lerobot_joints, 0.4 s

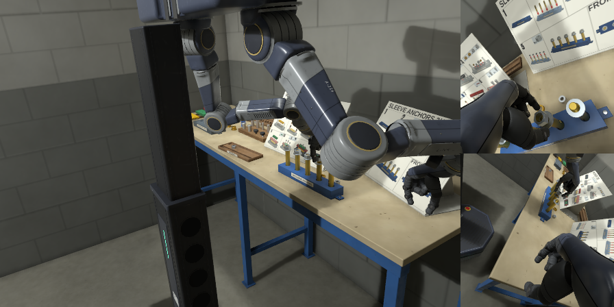R joints 84 50 -80 67 86 -90 -102, 376 -406 143, 0 0 -100, 14 99 0, 23, tips 16 20 124, 15 73 125, 7 43 74, -10 41 66, -21 39 60. L joints 22 19 -77 92 -15 -81 67, 435 17 128, 0 1 -100, -99 -17 0, 20, tips 15 -22 125, 15 -71 125, 6 -44 74, -10 -40 66, -22 -39 59. Torso joints 809. Base. Camera -358 -833 595, 42 83 -35, 87 -48 -8
{"right_j1.pos": 84.2, "right_j2.pos": 50.4, "right_j3.pos": -79.8, "right_j4.pos": 67.4, "right_j5.pos": 85.9, "right_j6.pos": -90.3, "right_j7.pos": -102.3, "right_grip.pos": 24, "right_thumb_x.pos": 15.5, "right_thumb_y.pos": 19.9, "right_thumb_z.pos": 124.1, "right_index_x.pos": 15.1, "right_index_y.pos": 73.0, "right_index_z.pos": 125.3, "right_middle_x.pos": 6.6, "right_middle_y.pos": 43.5, "right_middle_z.pos": 73.8, "right_ring_x.pos": -10.1, "right_ring_y.pos": 40.6, "right_ring_z.pos": 66.0, "right_little_x.pos": -21.4, "right_little_y.pos": 38.9, "right_little_z.pos": 59.7, "left_j1.pos": 21.6, "left_j2.pos": 19.1, "left_j3.pos": -76.7, "left_j4.pos": 92.1, "left_j5.pos": -15.5, "left_j6.pos": -81.3, "left_j7.pos": 66.7, "left_grip.pos": 21, "left_thumb_x.pos": 15.0, "left_thumb_y.pos": -22.2, "left_thumb_z.pos": 124.7, "left_index_x.pos": 15.1, "left_index_y.pos": -70.9, "left_index_z.pos": 125.1, "left_middle_x.pos": 6.2, "left_middle_y.pos": -43.6, "left_middle_z.pos": 74.2, "left_ring_x.pos": -9.9, "left_ring_y.pos": -40.2, "left_ring_z.pos": 65.9, "left_little_x.pos": -21.6, "left_little_y.pos": -39.2, "left_little_z.pos": 59.3, "t1.pos": 808.7, "forward.pos": 0.0, "left.pos": 0.0, "turn_left.pos": 0.0}

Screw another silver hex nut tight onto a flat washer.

{"right_j1.pos": 84.3, "right_j2.pos": 50.4, "right_j3.pos": -79.8, "right_j4.pos": 67.4, "right_j5.pos": 85.9, "right_j6.pos": -90.3, "right_j7.pos": -102.3, "right_grip.pos": 24, "right_thumb_x.pos": 15.6, "right_thumb_y.pos": 19.9, "right_thumb_z.pos": 124.1, "right_index_x.pos": 15.4, "right_index_y.pos": 72.9, "right_index_z.pos": 125.3, "right_middle_x.pos": 6.6, "right_middle_y.pos": 43.5, "right_middle_z.pos": 73.9, "right_ring_x.pos": -10.1, "right_ring_y.pos": 40.7, "right_ring_z.pos": 65.9, "right_little_x.pos": -21.3, "right_little_y.pos": 38.9, "right_little_z.pos": 59.7, "left_j1.pos": 21.8, "left_j2.pos": 19.0, "left_j3.pos": -76.8, "left_j4.pos": 92.1, "left_j5.pos": -15.6, "left_j6.pos": -81.2, "left_j7.pos": 66.6, "left_grip.pos": 12, "left_thumb_x.pos": 15.0, "left_thumb_y.pos": -29.2, "left_thumb_z.pos": 123.7, "left_index_x.pos": 15.2, "left_index_y.pos": -66.9, "left_index_z.pos": 125.1, "left_middle_x.pos": 6.4, "left_middle_y.pos": -43.6, "left_middle_z.pos": 74.0, "left_ring_x.pos": -9.9, "left_ring_y.pos": -40.2, "left_ring_z.pos": 65.7, "left_little_x.pos": -21.4, "left_little_y.pos": -38.5, "left_little_z.pos": 59.3, "t1.pos": 808.7, "forward.pos": 0.0, "left.pos": 0.0, "turn_left.pos": 0.0}
